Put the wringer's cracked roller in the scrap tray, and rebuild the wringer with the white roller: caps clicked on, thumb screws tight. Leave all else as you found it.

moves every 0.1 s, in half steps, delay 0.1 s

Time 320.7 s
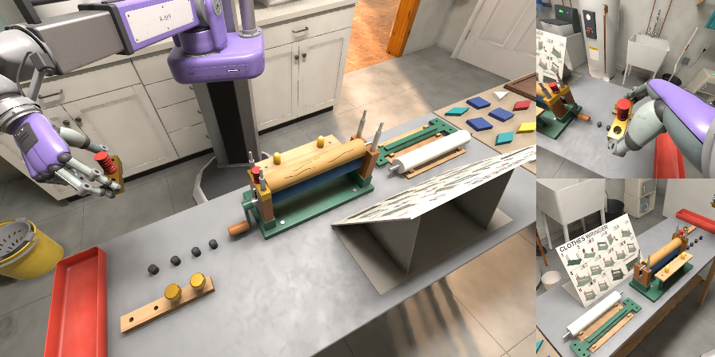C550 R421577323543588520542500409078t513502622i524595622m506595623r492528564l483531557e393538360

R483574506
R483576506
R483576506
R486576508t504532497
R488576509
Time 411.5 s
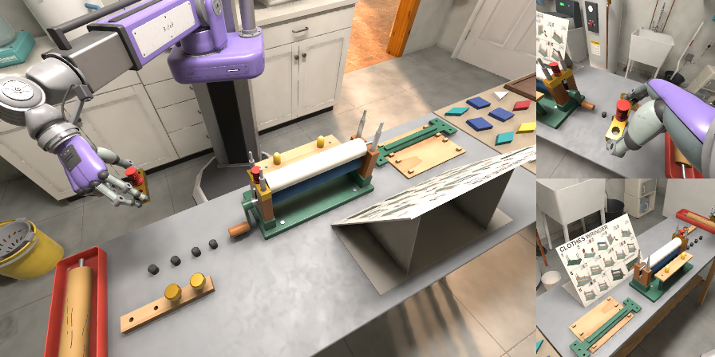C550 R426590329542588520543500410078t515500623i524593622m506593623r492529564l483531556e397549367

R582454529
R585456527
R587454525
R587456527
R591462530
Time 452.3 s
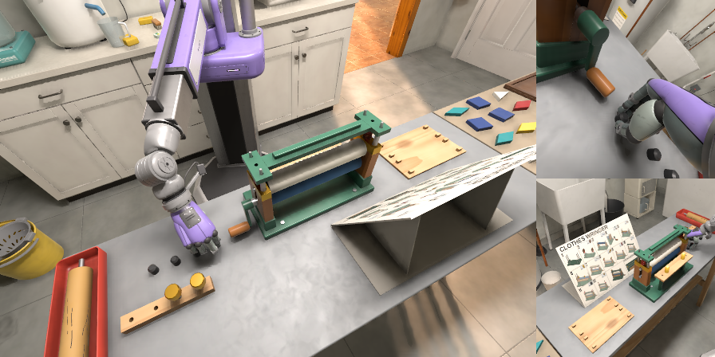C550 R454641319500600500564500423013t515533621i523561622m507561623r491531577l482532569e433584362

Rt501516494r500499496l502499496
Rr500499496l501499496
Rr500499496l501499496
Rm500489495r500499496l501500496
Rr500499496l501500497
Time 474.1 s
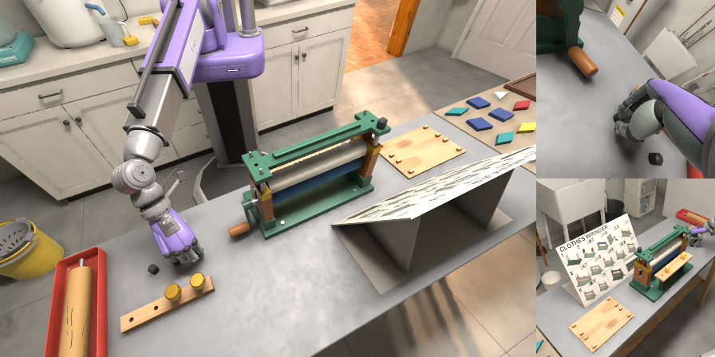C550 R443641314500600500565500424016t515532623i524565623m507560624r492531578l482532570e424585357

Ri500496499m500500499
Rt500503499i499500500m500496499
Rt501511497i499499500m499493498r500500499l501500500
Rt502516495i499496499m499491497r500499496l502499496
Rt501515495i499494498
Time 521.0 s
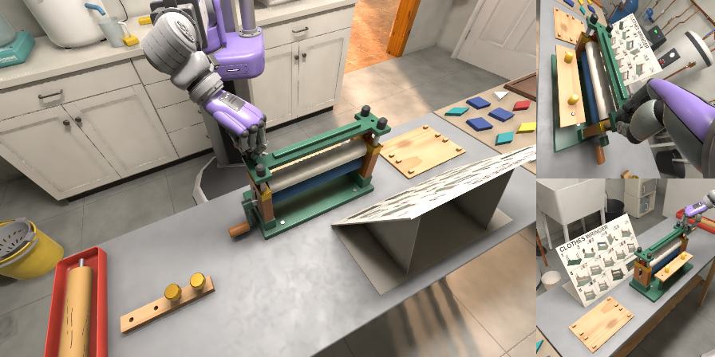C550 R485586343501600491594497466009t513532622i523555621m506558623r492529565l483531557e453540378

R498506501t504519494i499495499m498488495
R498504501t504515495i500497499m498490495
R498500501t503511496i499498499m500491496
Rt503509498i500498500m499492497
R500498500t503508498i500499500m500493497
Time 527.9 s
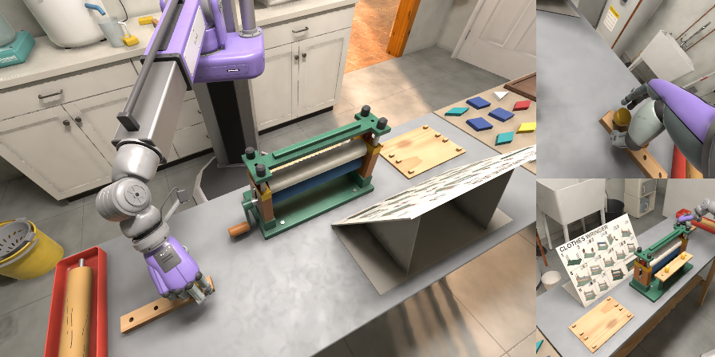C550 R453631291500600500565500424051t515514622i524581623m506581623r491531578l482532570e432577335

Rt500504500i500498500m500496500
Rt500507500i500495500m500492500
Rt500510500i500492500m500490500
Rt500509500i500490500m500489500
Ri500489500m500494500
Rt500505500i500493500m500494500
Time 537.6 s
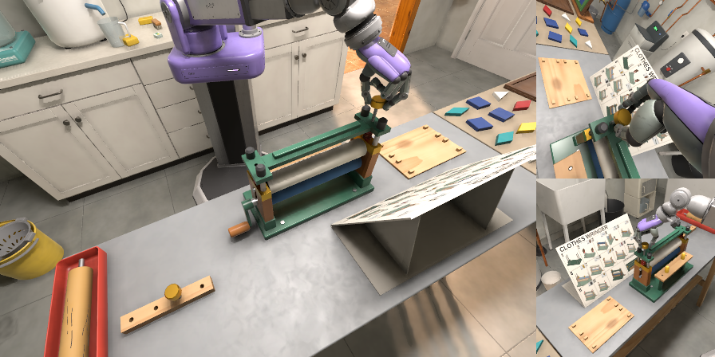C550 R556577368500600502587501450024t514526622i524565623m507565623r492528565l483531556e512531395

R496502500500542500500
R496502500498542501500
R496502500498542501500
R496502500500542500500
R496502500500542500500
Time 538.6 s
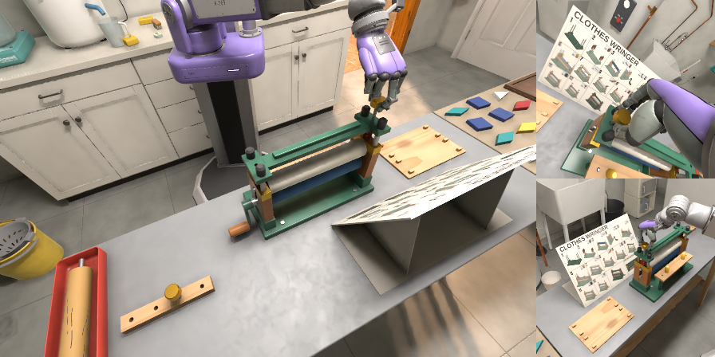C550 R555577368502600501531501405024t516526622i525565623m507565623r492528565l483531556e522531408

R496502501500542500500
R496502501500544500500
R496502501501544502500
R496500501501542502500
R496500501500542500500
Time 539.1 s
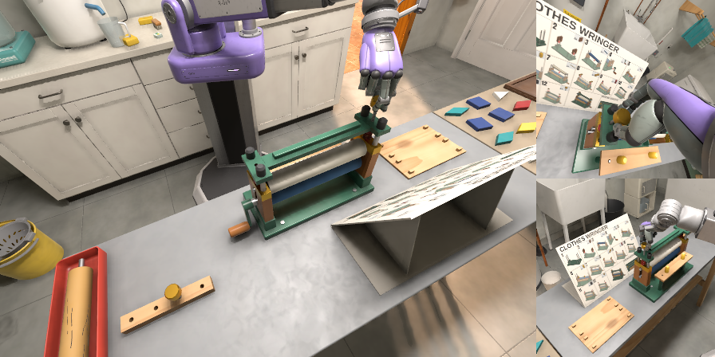C550 R555577368502600501494501400024t516526622i525565623m507565623r492528565l483531556e531531410

R497500503500542500500
R497500503500542500500
R498500501501542502500
R498500501501540502500t502528489i497483495
R498500501500540500500
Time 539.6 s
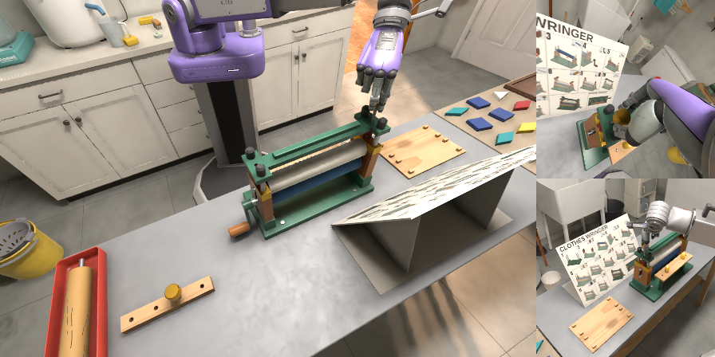C550 R555577368502600500458501409024t516526622i524565623m507565623r492528565l483531556e540531410

R498500501500542500500
R498500501500542500500
R498500501500540500500
R496500501500540500500
R496500501501542502500
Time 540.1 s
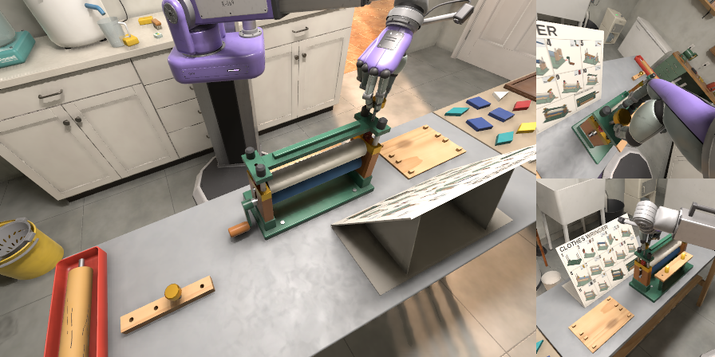C550 R555577369502600499429501430024t515526622i525565623m507565623r492528565l483531556e549531405

R498502501501540502500
R497502499502532499500
R496502500502524499500
R496502501500514500500
Rt505528489
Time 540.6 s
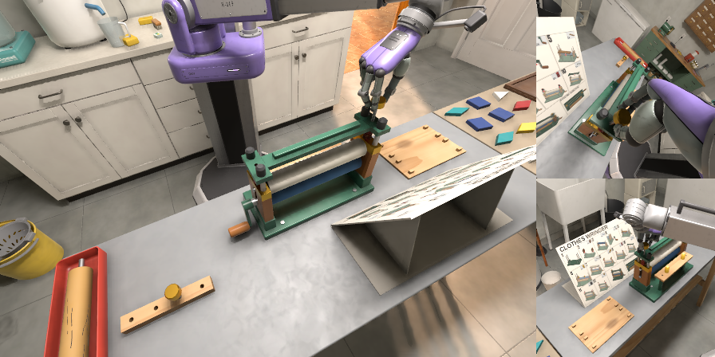C550 R555577369501600499411501454024t515526622i525564623m507565623r492528565l483531556e556530399

hold
hold
R498500501
R496496501
R496494500
R497492499
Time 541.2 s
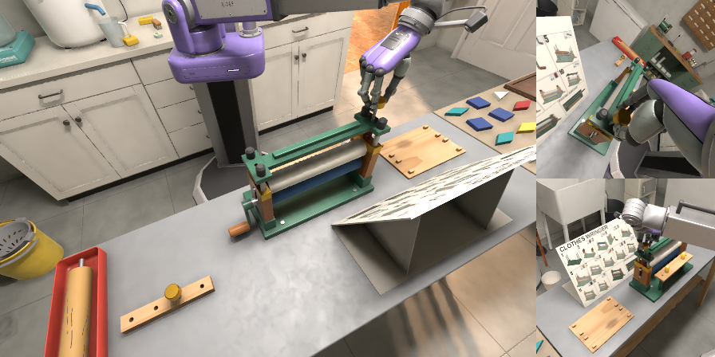C550 R555577369501600499411500454024t516526622i525565623m507565623r492528565l483531556e556530399

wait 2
Rt502522492i497488497m499490496
Rt501508498i499496499m500497499r500500499l500500501
Rt500499500i501500500m500501500r500500499l501500500
R496494501i501500500r500500499l501500500
Ri500501500m500501500r499500500l501500500
Rt500500499r499500500l500500501
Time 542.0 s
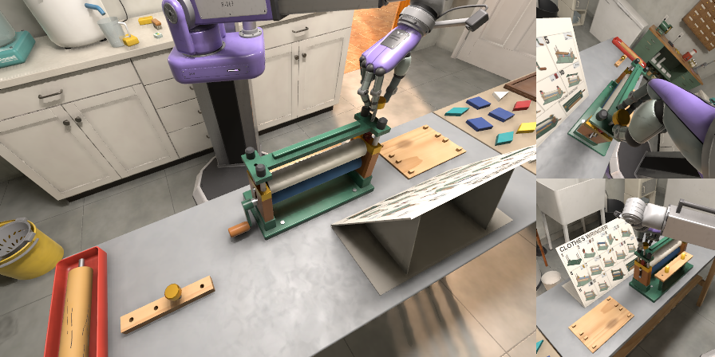C550 R555576368501600499411500454028t516523622i525566623m507566623r492528565l484531556e556530399

Rt500498500i499503500m500503500r500500499
Rt500495500i499507500m500507500r500500503l500500505
Rt499493500i499509500m500510500r500501505l500500505
Ri500508500m500508500r500501505l499501509
Rt499498500i500505500l499501506
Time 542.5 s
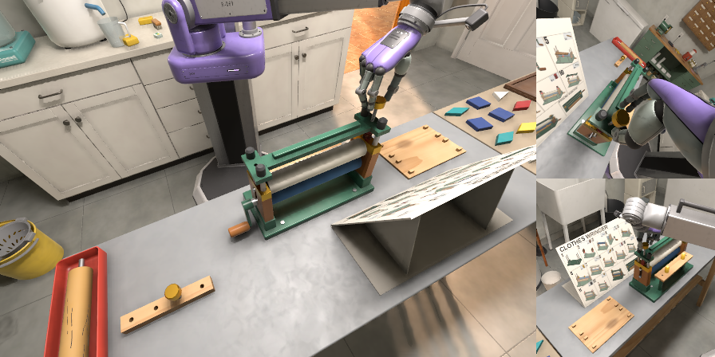C550 R555576368501600499411500454042t516517622i524575623m507575623r492529570l483531561e556530399

Rr500501503
Rt500501500r500501503l500501502
Rr499501503l500501502
R498498501500498500500r499501503l500501502
R500498500503492501500r500501503l500501502
R500500500503484503500r500501503
R500500500503474501500l501500503
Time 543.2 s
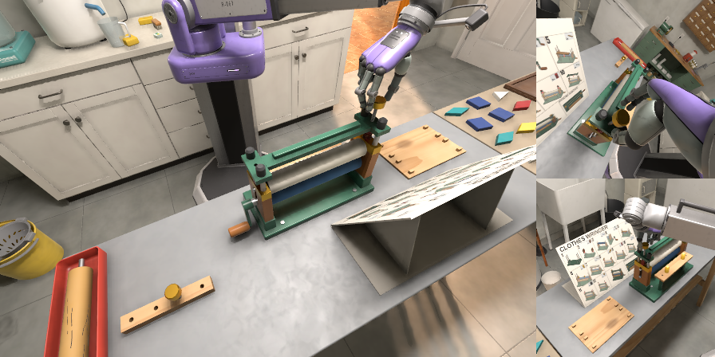C550 R555576368501600499412500452046t515517622i524578623m507578623r491531576l481532567e556530399

R501500502500464500500
R499498503500448500500
R498498501500436500500l500500501
R496498500500432500500
R496498501499430498500
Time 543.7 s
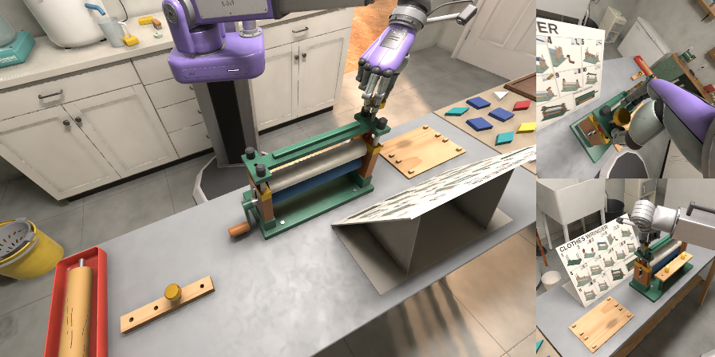C550 R555577368499600501436500423046t515517622i524578623m507578623r491532579l482532570e549530406

R496498501499430498500
R497498499499428498500
R497496499499430498500
R496496501499428498500
R496496501499430498500
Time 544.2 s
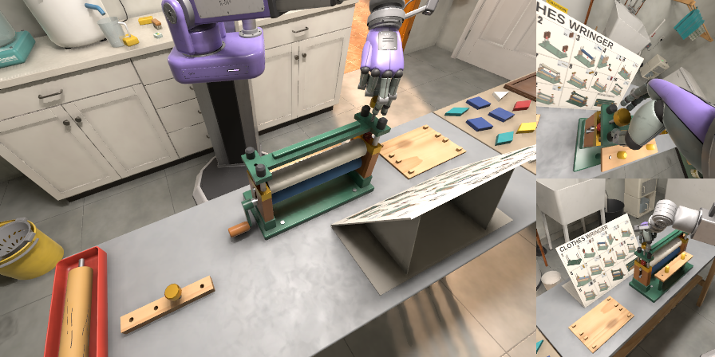C550 R555577368499600501494501400046t515517622i524578623m507578623r491532579l482532570e533531410

R498498501499428498500
R498498501499430498500
R497498499501428497500
R497498499501428497500
R497498499501430497500
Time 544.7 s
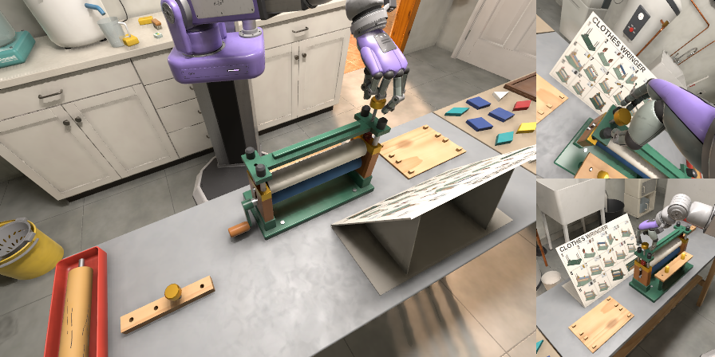C550 R555577369498600500554501416046t515517622i524578623m507578623r491532579l482532570e519531406

R497498499501430497500
R496496500501430497500
R496498500501428497500
R498498501502428499500
R500498500502428499500
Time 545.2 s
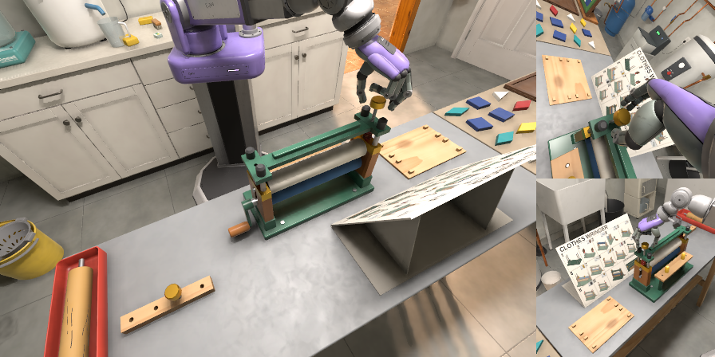C550 R555576368499600499593500464046t515517622i524578623m507578623r491532579l482532570e511531394

R498498501502430499500
R497498499502442499500
R496496500502454499500
R496496501502466499500
R496496501502478499500
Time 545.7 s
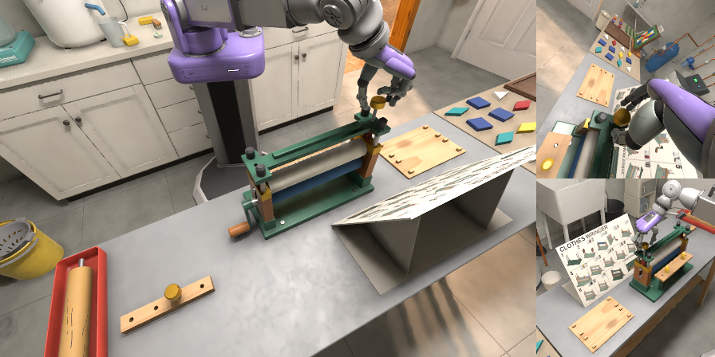C550 R555577368500600499598500518046t515517622i524578623m507578623r491532579l482532570e513530380

R498498501502488499500
hold
hold
hold
Rt500503500i500495500m499495500
Rt500507500i500491500m499492500
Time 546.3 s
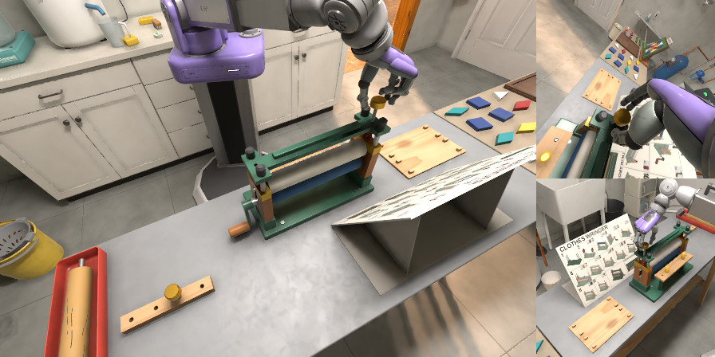C550 R555576368500600500596500528046t515517622i524578623m507578623r491532579l482532570e514530377

Rt500510500i500489500m500489500
Rt500511500m500493500
Rt500509500i499493500
Rt500505498i499494499m500495498r500499498
Rt502516493i498488497m500489495r500499496l501499497
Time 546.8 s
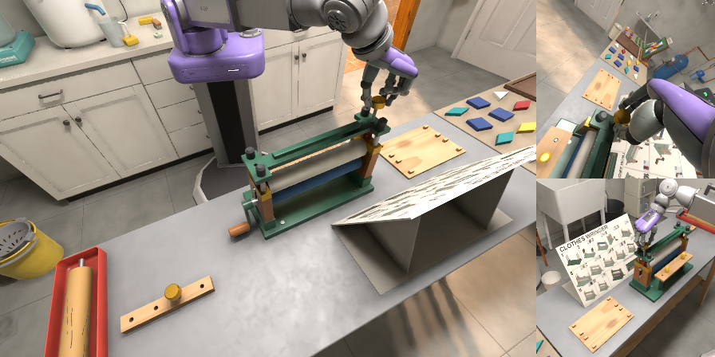C550 R555576368500600500596500528027t515526623i524568624m506569624r491532579l482532570e514530377

Rt503526488i498483495m499484493l501499496
R496498501500504500500r500499496l502499496
R496496501500512500500t503528489i497482496m499484494r500499496l502500496
R498496501500524500500r500499496l501500496
R498498501498532501500r500499496l501499496
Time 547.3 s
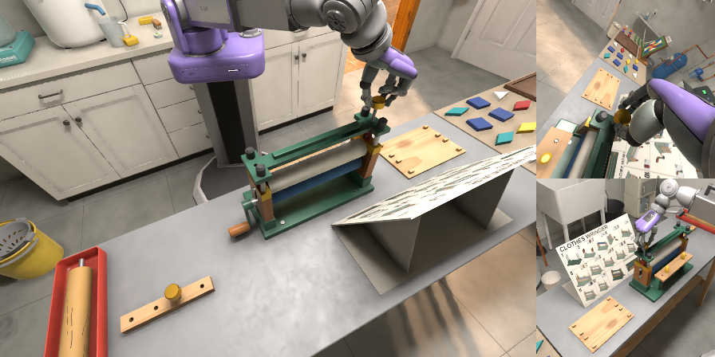C550 R555577368500600500597500525024t515527621i525566623m506567623r492530574l483531565e513531378

R496498501498538501500t504529488r500499496l500499496
R496498500500542500500t505529488r500499496l500500497
R496498500500542500500r500499496l500500498
R496498500500542500500r500499496l500501498
R497498499498542501500r500500496
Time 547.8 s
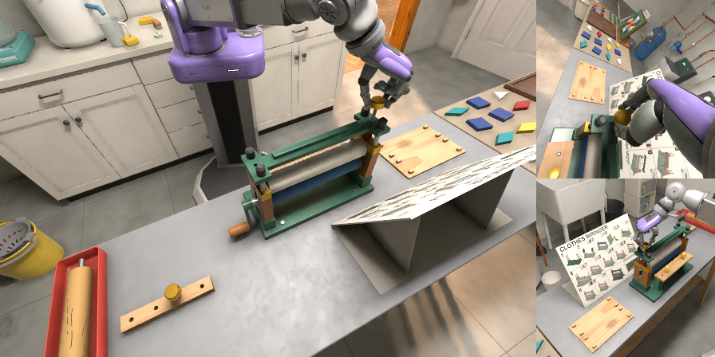C550 R555577368500600500600500492023t514527622i524565623m505566623r492529568l483530559e511531386

R498498501498542501500
R496498501498542501500
R496498501500542500500t503521492i498488497m501490496r500500497l501500500
R496498501500542500500t503522492i498487497m501489496
R496498501500540500500t504526490i497485496m500487495
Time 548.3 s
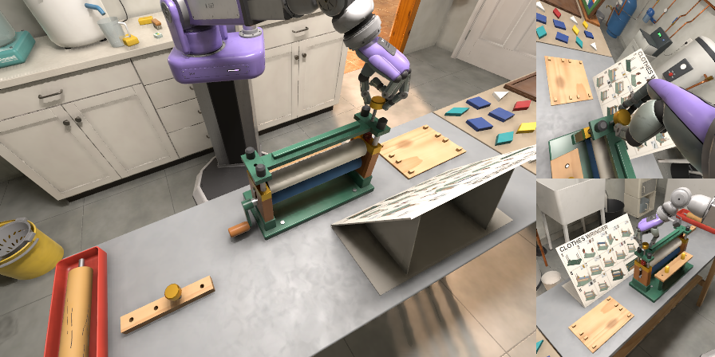C550 R555577368500600500590500456024t515527622i524565623m506566623r492529565l483531557e512531395

R499498503498540501500t504527489i497484496m499486495
R499500503498542501500t504529488i497483495m499485494
R498500501500542500500
R499500503500542500500
R499498503501540502500
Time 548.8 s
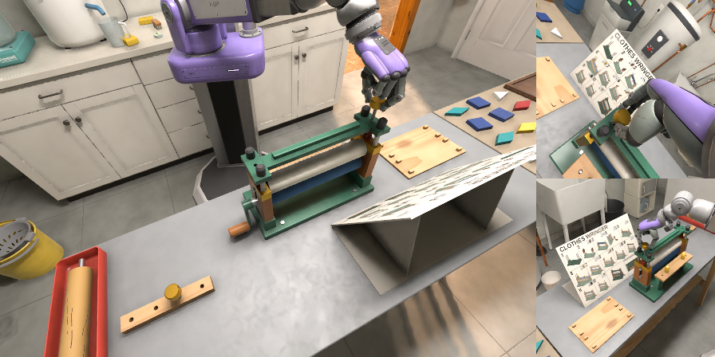C550 R555577368500600500568500427023t515527622i524565623m506566623r492528565l483531556e515531403

R499498503501540502500
R499500503500540500500
R499500503500542500500
R499500503500542500500
R499500503501542502500
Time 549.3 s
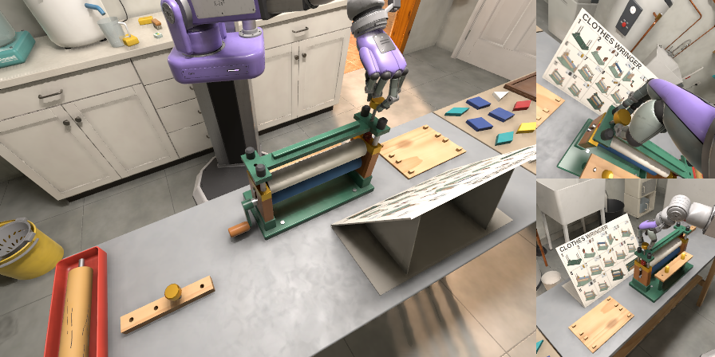C550 R555577368500600500537500407023t514527622i524565623m506566623r492528565l483531556e522531409

R499500503501540502500
R499498503501540502500
R499498503500542500500
R499498503500542500500
R499498503500542500500
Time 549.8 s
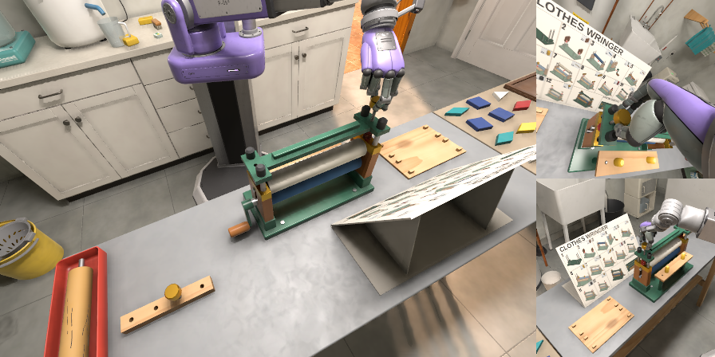C550 R555577368500600500501500400023t514527622i524565623m506566623r492528565l483531556e531531411

R499498503501540502500
R499498503503540501500
R499498503502542499500
R499498503500542500500
R501498502501540502500t506529488i497482495
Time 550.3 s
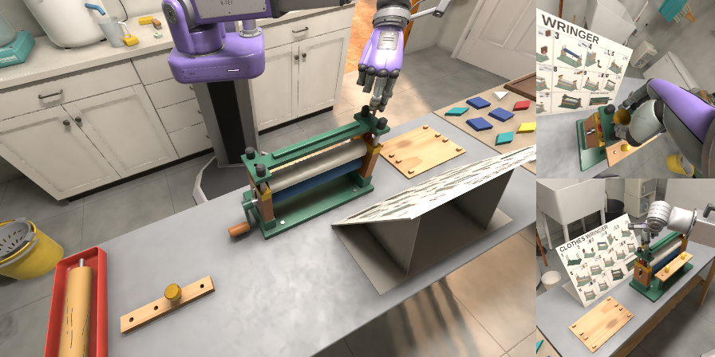C550 R555577368500600500465500406023t514527622i525565623m506566623r492528565l483531556e540531410

R501498502503540501500
R501498502502542499500
R498498501502542499500
R500498500500540500500
R499498503503540501500
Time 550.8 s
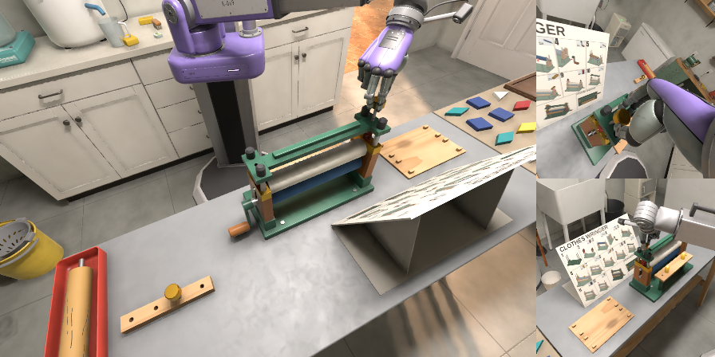C550 R555577368500600500433500426023t515527622i525565623m506566623r492528565l483531556e550530406

R499498503503540501500
R499498503502536499500
R498498501500530500500
R498496501502520499500
hold
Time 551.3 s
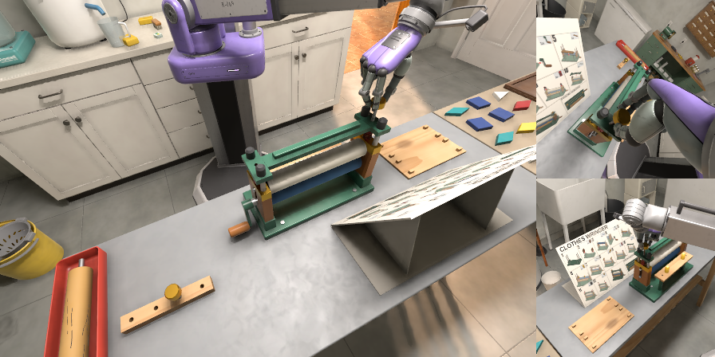C550 R555577369500600499413500451023t516527622i525565623m506566623r492528565l483531556e557530400

hold
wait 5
Rt502515495i498490498m500493497r500500499
Rt499500500i500499500m501500500r500500499l500500499
Rt500499500i500501500m500501500r499500500l499500500
Rr499500500l500500501
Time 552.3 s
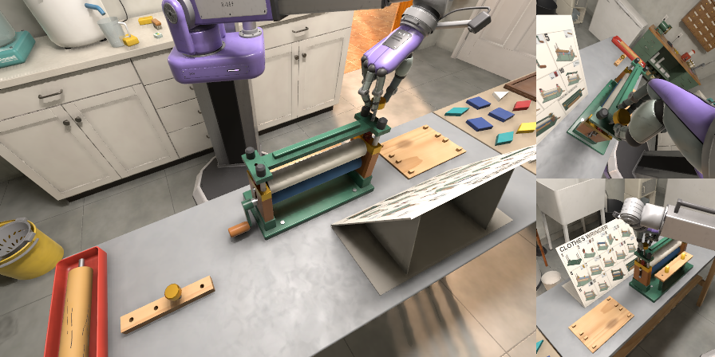C550 R555577369500600500411500454026t515525622i526567623m506567623r492528564l483531556e557530398

Rt500500499i500501500m499500500r501500500l501500501
Rt500499500m500501500r501500500l501500500
Rt500495500i500505500m500505500l500500501
Rt500493500i499508499m500509499r499501506l500499505
Rt500493500i499509499m500509499l500500509
Rt500496500l500500506
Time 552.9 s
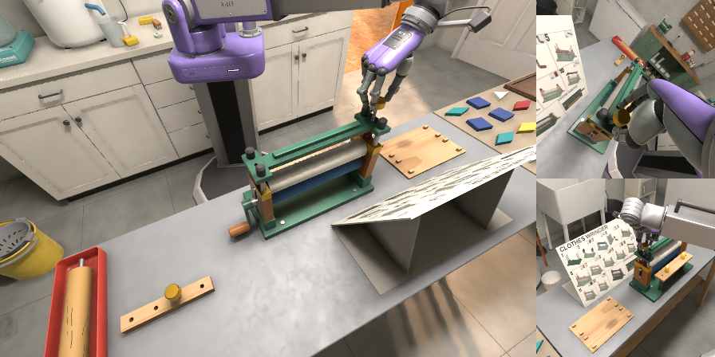C550 R555577369500600501411500454040t515519622i525574623m506575623r492529569l483530559e557530398

Ri499503500r500501503l499501508
Rr500501503
R498498501500496500500r500501503l500501505
R498498501498488501500r500501503
R498498501498478501500r500501503l500501502
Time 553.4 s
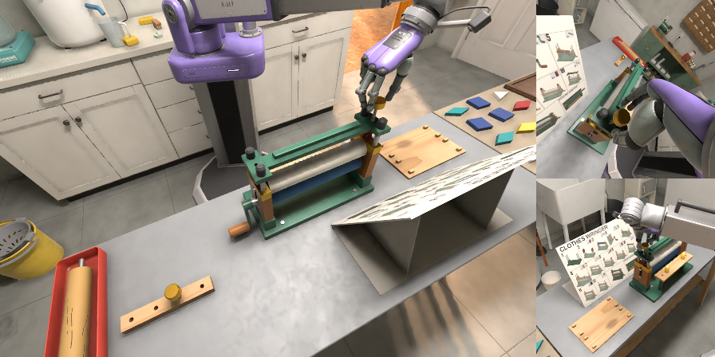C550 R555577369500600501412500453047t515517622i524578623m506579623r492531576l482531568e557530398

R499498503500470500500l500501502
R496498501500456500500
R496498501499442498500
R496498501499432498500
R496500501499430498500
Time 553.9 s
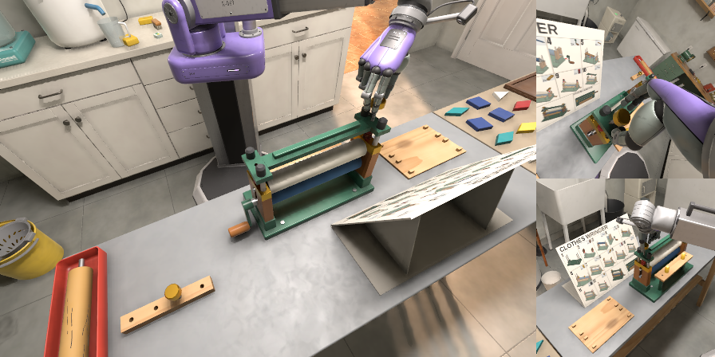C550 R555577369500600500436500423047t515517622i524578623m506579623r492531578l482532570e551530405

R496500501500430500500
R496498501499428498500
R498496501499428498500
R496496501499430498500
R496498501499428498500
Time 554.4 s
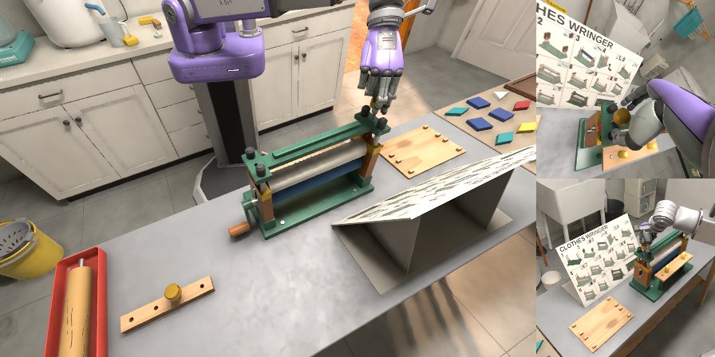C550 R555577369499600500493500400047t515517622i524578623m506579623r492531578l482532570e535531411

R498498501499430498500
R497498499499430498500
R498498501501428497500
R498498501501428497500
R499498498501428497500
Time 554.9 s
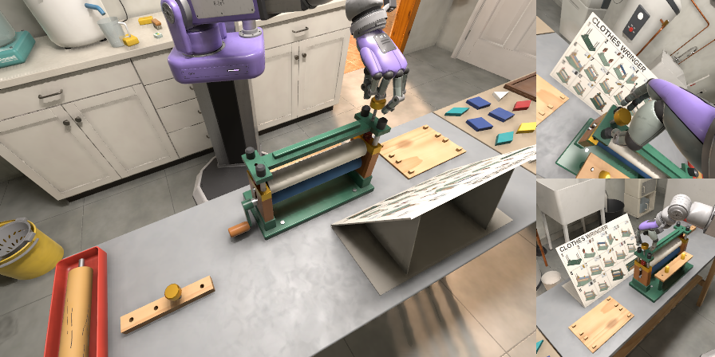C550 R555577369499600500554501416047t515517622i524578623m506579623r492531578l482532570e520531408

R499498498499430498500
R497498499501430497500
R496498501502428499500
R496498500502428499500
R496498501502428499500
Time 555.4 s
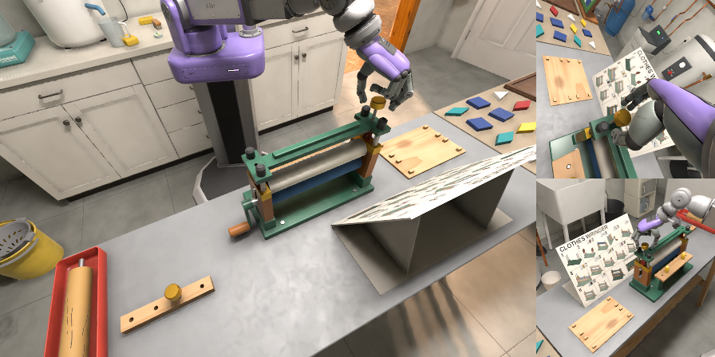C550 R555577369499600499595501469047t515517622i524578623m506579623r492531578l482532570e512531393

R498498501502428499500
R498496501502436499500
R497496499502448499500
R496498500502460499500
R496498501502472499500
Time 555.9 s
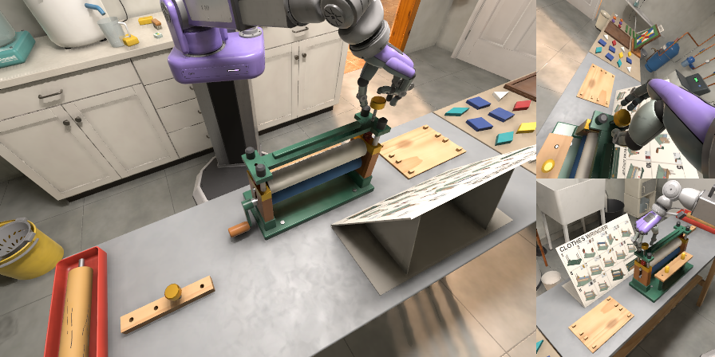C550 R555577369500600499598501517047t515517622i524578623m506579623r492531578l482532570e513531381

R497498503502482499500
hold
R498498501
hold
hold
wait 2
